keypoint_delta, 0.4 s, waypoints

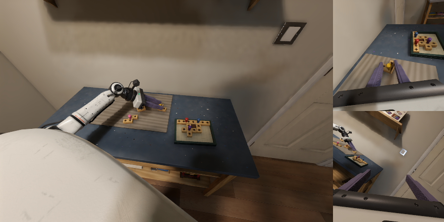R 467 283 -90, -6 7 100, 91 -40 8, 128. L -40 479 520, 79 58 22, 26 0 -96, 38. Base. Head 33 46. Camera 526, 0 71 70, 100 0 0

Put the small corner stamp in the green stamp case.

R500500500500500500500500500 L522504460480498593433498567 B500500500
